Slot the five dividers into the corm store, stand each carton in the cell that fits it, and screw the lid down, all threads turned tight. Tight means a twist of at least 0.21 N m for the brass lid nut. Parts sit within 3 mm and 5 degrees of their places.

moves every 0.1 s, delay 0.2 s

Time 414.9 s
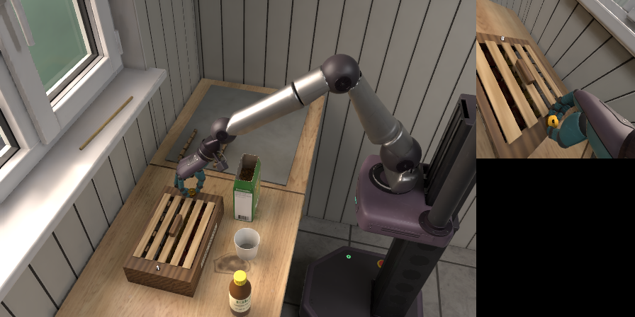C544 R462738463500600500403500478017t514530624i525562626m505562625r490541557l478541552e564640473

R501500501r500502499
R501500502500503500500
R501500502500508500500
R501500502500513500500
R501500502500516500500
R500500502500518500500
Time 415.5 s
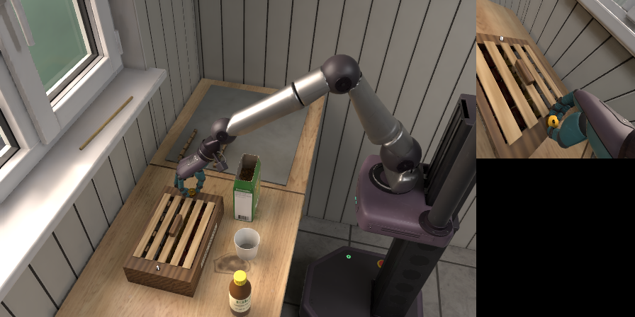C544 R462738463500600500402500480017t513530624i524563626m505562625r490543556l478542551e564640472

R500500502500518500500t508530488e502503461
R500500502500518500500
R501499502501518500500
R501499502501519500500
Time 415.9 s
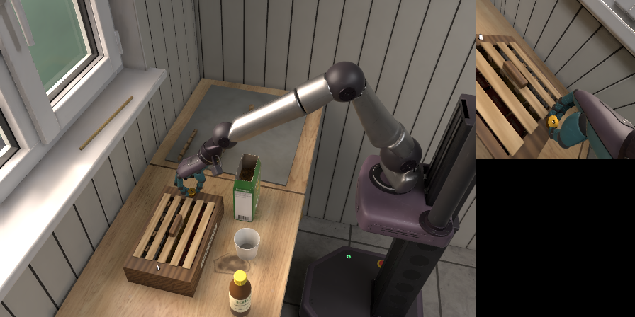C544 R462738463500600499400500499017t511530624i523562626m505562625r490543556l478542551e565640462

R501499502501519500500t511530488
R501499502500519501500
R501500502500518501500t514530488
R501500502500516500500
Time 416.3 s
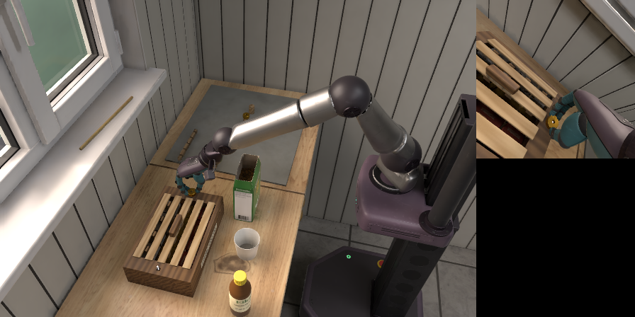C544 R462738463501600500402501519016t509530624i523562626m506562625r490543556l478542551e565642450

R501500501501513500500
R501500501501509500500t515531487i497482493
R501499500500507500500
R500499500500506500500t516531487m500489495
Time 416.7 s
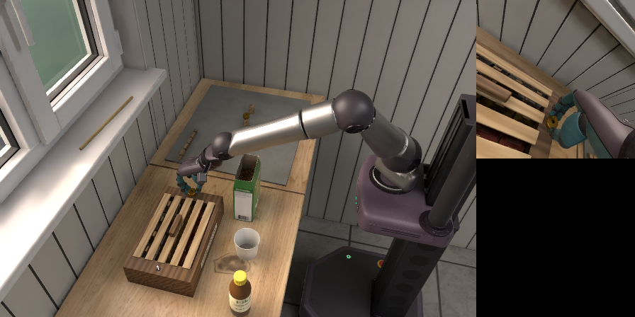C544 R462738464500600499407500537016t509530624i524562626m506562625r490543556l478542551e566646441

R500499500500507500500
R500499500500507500500
R500499500500507500500t518531487i497481492
R500499500500507500500
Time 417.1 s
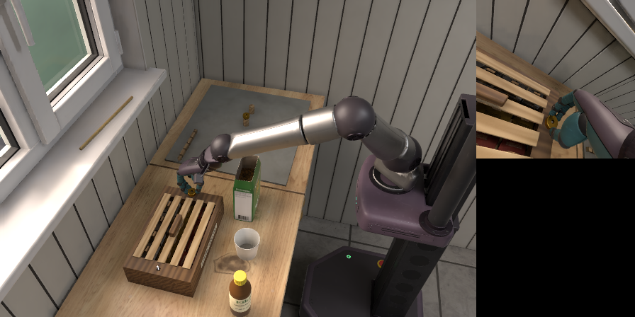C544 R462738464500600500410500544016t508530624i524562626m506561624r490543556l478542551e566647437

R500499499500506500500
R500499499500506500500t519531486i495480492m500491496
R500499499500506501500
R500499499500507501500
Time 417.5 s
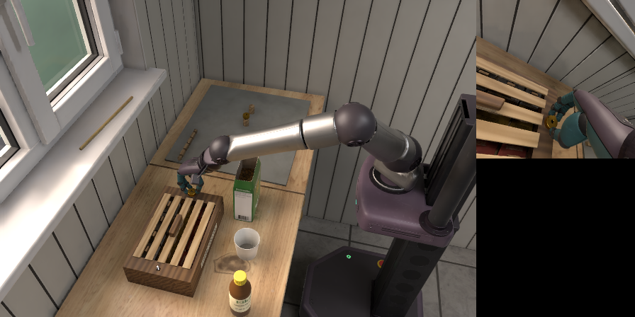C544 R462738464500600500413500550014t509531624i526561625m506560624r490543556l478542551e566650434

R500499499500507501500t520532486
R499499499500507500500
R499499499500507500500t521532486i494479491
R499499499500506500500
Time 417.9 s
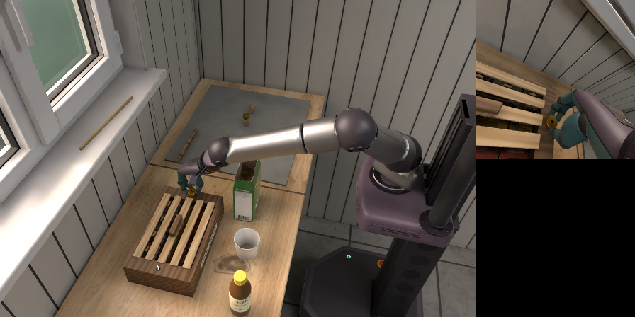C544 R462738464500600500417500555014t509531623i526561626m506560624r490543556l478542551e566651431

R499499499499506500500
R499499499499506500500
R498499496499506501500t518532486i499479492m500499500
R497499495500506501500
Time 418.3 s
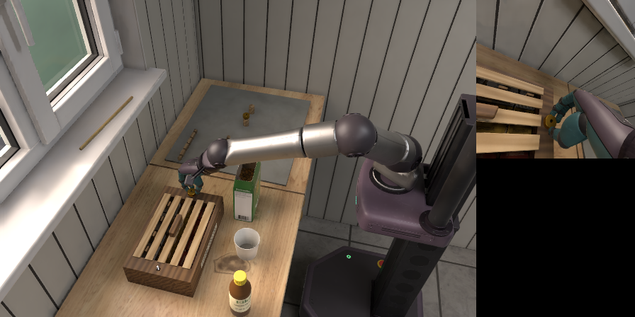C544 R463738465501600501421500561013t512530624i521562626m506555622r490543556l478542551e565653429

R498499495500506501500m500501501
R497499495500506501500
R497499495499506501500
R497499495499508501500
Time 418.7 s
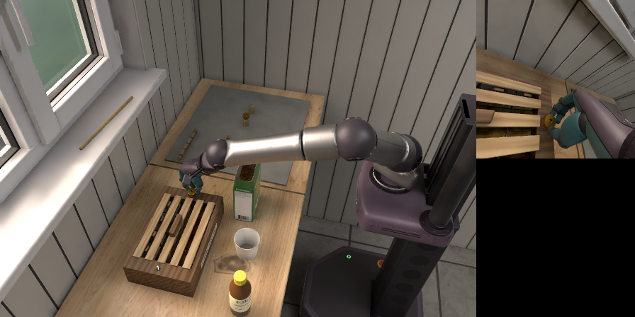C544 R463738465501600501426500567013t512531624i522562626m506555623r490543556l478542551e565655427

R496500495499511501500i498478491m500499500
R496500495499511501500
R497500495499508500500i496477490
Ri494477490m500494496
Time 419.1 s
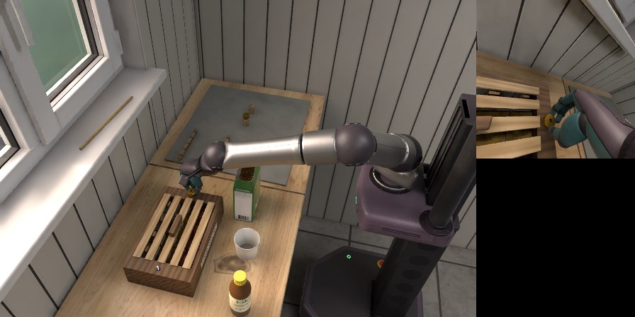C544 R463738465500600500432500573012t512532624i524562626m506556623r490543556l478542551e565658425

hold
Ri500478491m500496497
Rt514526488i501479492m500496499
Rt508519492i501481493m500498500
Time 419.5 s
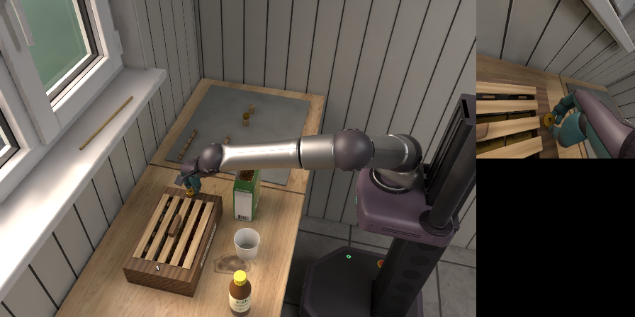C544 R463738465501600500437500578009t512533623i519563626m506553621r490543556l478542551e564660423

R498499496t503507498i499492498m500499500
R500500499t499497500i498502500m500503500
R500495501t497491502i499511502m500505501
R501490502t498489502i500513502m500507501
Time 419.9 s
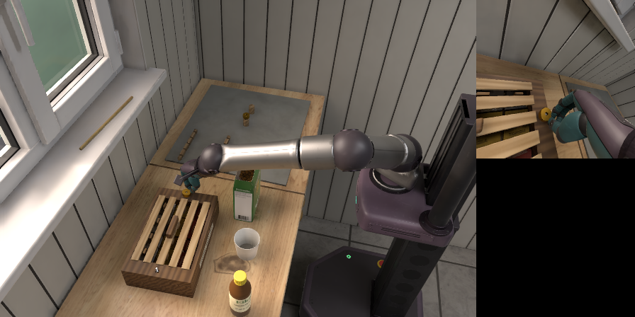C544 R463739465501600500438500578000t521545620i521553623m506548620r490543556l478542551e564660423

R504482505t498481502i500523502m500514503r500498504l501498502
R508478507t498478502i502523501m500520504l500499503
R512478509t498481502i502518500r500498507l501498506
R513482509i503506500m501516503
